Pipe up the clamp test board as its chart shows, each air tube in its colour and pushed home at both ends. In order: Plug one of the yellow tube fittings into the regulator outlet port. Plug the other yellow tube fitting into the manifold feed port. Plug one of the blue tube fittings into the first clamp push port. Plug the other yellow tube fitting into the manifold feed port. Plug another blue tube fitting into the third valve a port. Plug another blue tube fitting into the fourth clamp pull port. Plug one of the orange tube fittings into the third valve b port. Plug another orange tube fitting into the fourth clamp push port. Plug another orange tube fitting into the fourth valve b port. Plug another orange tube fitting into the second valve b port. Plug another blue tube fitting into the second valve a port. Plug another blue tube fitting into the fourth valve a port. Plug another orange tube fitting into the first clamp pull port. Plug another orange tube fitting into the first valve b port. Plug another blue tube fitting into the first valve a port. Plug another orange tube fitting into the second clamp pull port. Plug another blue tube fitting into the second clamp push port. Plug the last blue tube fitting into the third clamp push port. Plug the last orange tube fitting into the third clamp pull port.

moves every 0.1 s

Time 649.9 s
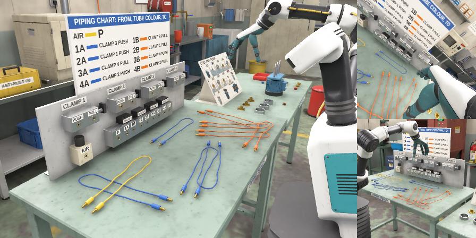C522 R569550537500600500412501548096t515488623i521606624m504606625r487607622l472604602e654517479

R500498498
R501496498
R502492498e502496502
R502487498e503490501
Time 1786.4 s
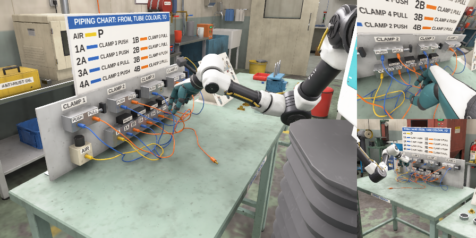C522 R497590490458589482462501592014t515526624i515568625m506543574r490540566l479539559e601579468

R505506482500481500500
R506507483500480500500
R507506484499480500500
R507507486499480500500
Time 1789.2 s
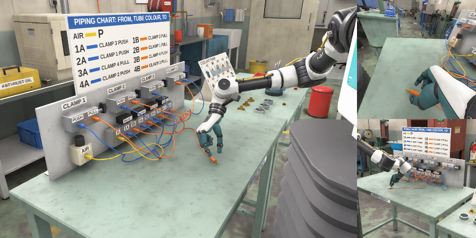C522 R534622470524588459413501451014t515526624i515568625m506543574r490540566l479539559e617554490

hold
hold
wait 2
R499499499
R499500499
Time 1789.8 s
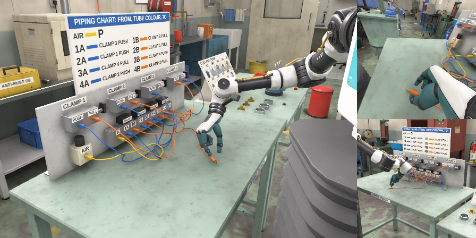C522 R534622470524588459413501451014t515526624i515568625m506543574r490540566l479539559e617554490

hold
R500499499
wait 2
R499505500500503500500
R498511500500506500500
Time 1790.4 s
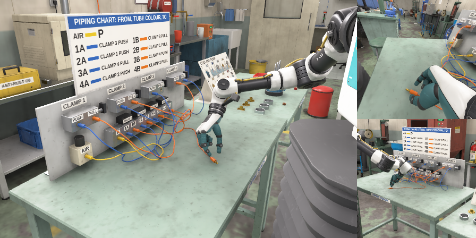C522 R534623470523588458412501452014t515526624i515568625m506543574r490540566l479539559e617555490

R498512499500505500500
R499508499
R499506499
R499504499
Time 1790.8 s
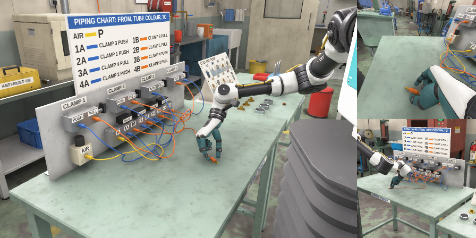C522 R533628470522588457410501456014t515526624i515568625m506543574r490540566l479539559e617559487

R499503499
hold
R500500499
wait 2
Rt500504500i500496500
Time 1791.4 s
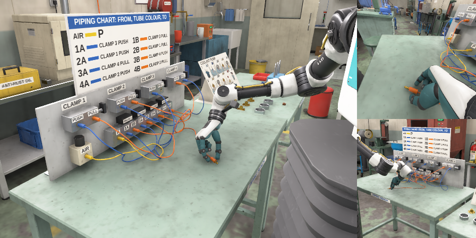C522 R533629470522588457410501456014t515527624i515568625m506543574r490540566l479539559e617561486

hold
Rt500504500i500496500
Rt499504500i500495500
R500499499t499504500
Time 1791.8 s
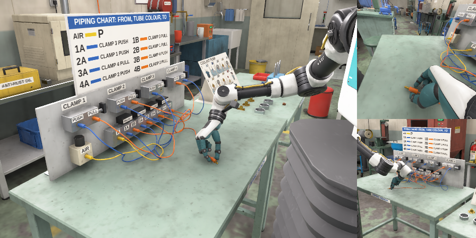C522 R533629470522588457410501456007t516530624i515562625m506543574r490540566l479539559e617561486

Rt499504500i500495500
Rt500505500i501495500
Rt500505500i501495500
Rt499505500i500495500
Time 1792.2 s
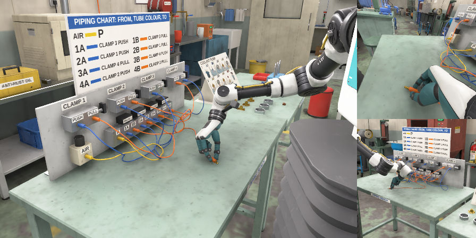C522 R533629470522588457410501456001t516534625i516558626m506543574r490540566l479539559e617560486

Rt499503499i500497499
Rt500507497i501493497m500500498r500500498l500500499
Rt500511495i502489495m501500497r500500497l501500497
Rt500508497i501493497r500500497
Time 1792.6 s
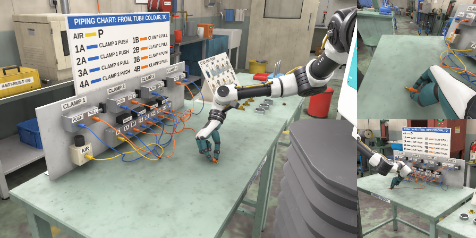C522 R533629470522588457410501456000t516535624i516556625m506544572r490540564l479539557e617560486

Rt500505499i501497499m500500497r500500497
Rm500500497r500500497l500500498
Rm500500497l500500498
Rm500500497r500501498
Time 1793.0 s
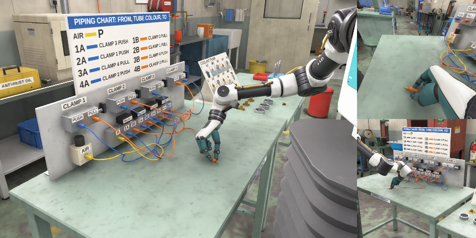C522 R533629470522588457410501456001t516535624i517557625m506544569r490540561l479540555e617560486

Ri500495499l500501499
hold
Rr500501499
hold
hold
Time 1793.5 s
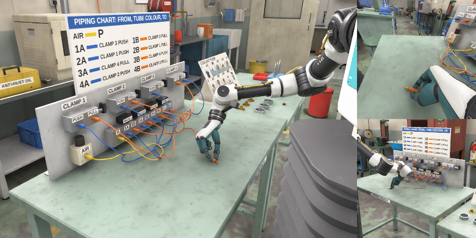C522 R533629470522588457410500456001t516535624i516557626m506544567r490541560l479541554e617560486

R500497499
R501495499
R504495496500498500500
R507497494500496500500
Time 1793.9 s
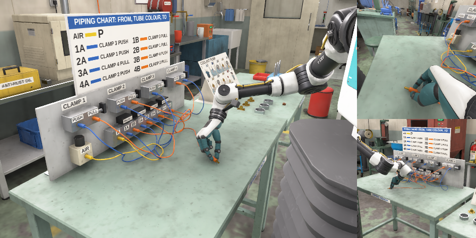C522 R534628470522588458411501454000t515535624i516557626m506544567r490541560l479541554e617559487

R511499491500492500500
R515499491500489500500
R518499491500488500500
R518498492500488500500
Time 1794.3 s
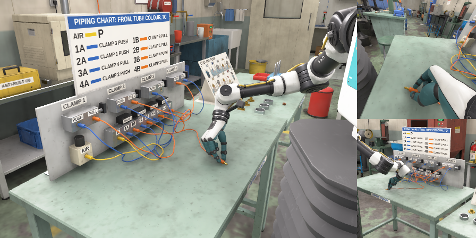C522 R541628467528588461419500442000t515535624i516557626m506544567r490541560l479541554e619558488

R519498492500489500500
R519498493500489500500
R519498493500489500500
R519497493500489499500
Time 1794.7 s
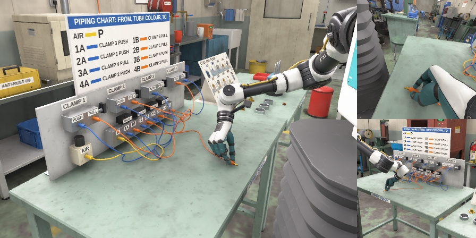C522 R549628464533588467429500430000t515535624i516557626m506544567r490541560l479541554e621555489

R519498492500490499500t501506498i501494498
R519498492500491500500
R519499492500492500500
R519499492500492500500
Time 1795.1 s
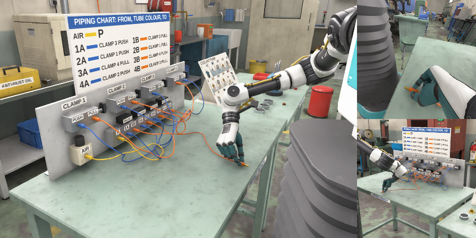C522 R557627462538588471439500421000t516535624i516556626m506544567r490541560l479541554e623552491

R519499491500493500500
R518498491500494500500
R516498492500496499500
R513499492500497499500
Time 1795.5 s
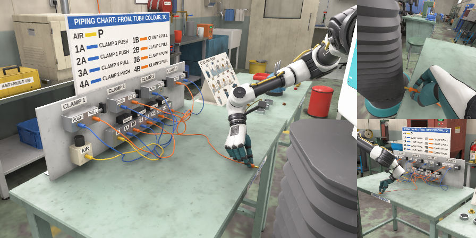C522 R565627459540588474445501417000t516535624i516556626m506544567r490541560l479541554e625546493

R510499493500497500500
R508499494
hold
R501498498
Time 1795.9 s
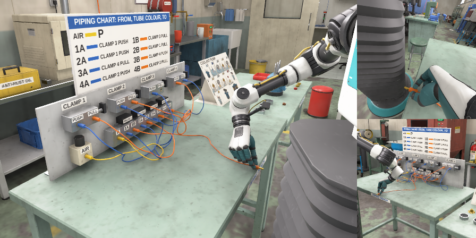C522 R567627457540588475447500415000t516535624i516556626m506544567r490541560l479541554e626544494

hold
hold
hold
R502500498
R504501497
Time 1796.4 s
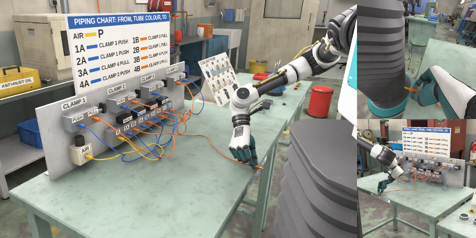C522 R568627457540588475447500415000t516535624i516556626m506544567r490541560l479541554e625543494

R505501496
R504500497
R502500497
hold
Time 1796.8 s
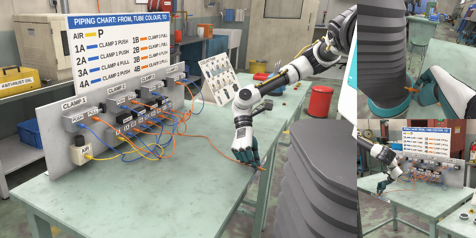C522 R569628456540588475447501415000t516535624i516556626m506544567r490541560l479541554e626542494

hold
hold
R500499499t500503499i500497499
Rt500501500i500499500
Rt500498500i500502500
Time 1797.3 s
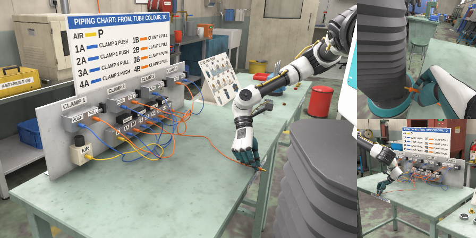C522 R570628456540588475447500415001t516534624i516557626m506544567r490541560l479541554e626542494

Rt500498500i500502500
hold
hold
R500499499t500501500i500502500m500500502r500500502l500500502
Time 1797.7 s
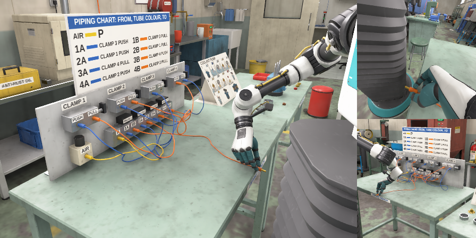C522 R570628456540588475447500415003t515533624i516558626m506544567r490541560l479541554e626542494

Rm500501503r500498503l500499504
R501500499m500501504r500498503
Rm500500502r500499503l500499503
R500501499m500500502
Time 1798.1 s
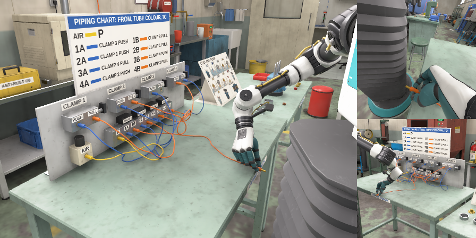C522 R570629456540588475447500415004t516534624i516560626m506544571r490540564l479539558e626542494

R500501499t499500500m500500502r500500502
R500501499
R499501499r500500502
Rm500499501
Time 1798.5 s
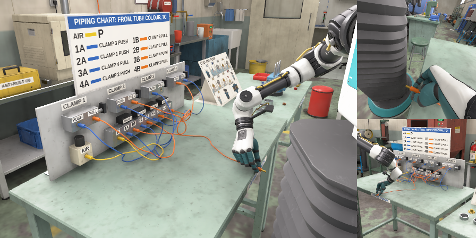C522 R570630455541588475447500415004t516533624i516560626m506544573r490540565l479539559e627544493

R499500499t499499500i499500500l500500501
Rm500499501
Ri499501500
hold
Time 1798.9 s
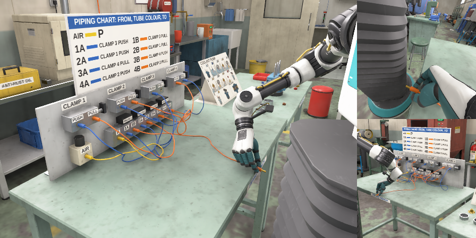C522 R570630455541588475447500415004t516533624i516560625m506543574r490540566l478539560e627544493

hold
R498499501500503500500
R498499501500505500500t498500500
R498499501500504500500
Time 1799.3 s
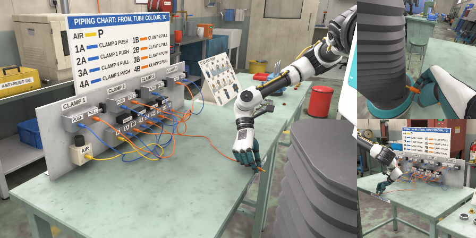C522 R570630455540588473444500417004t515533624i516560625m506543574r490540566l478539560e627543494

hold
R498499501501501500500i499502500
hold
hold
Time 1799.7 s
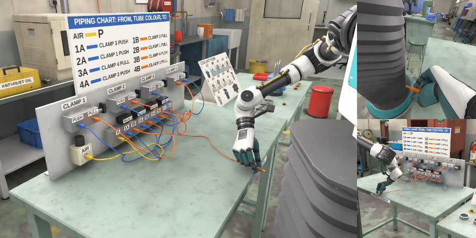C522 R570629455540588473443501418004t515533624i516561625m506543574r490540566l478539560e627541494

R497500500
hold
hold
Rt500505500i500497500
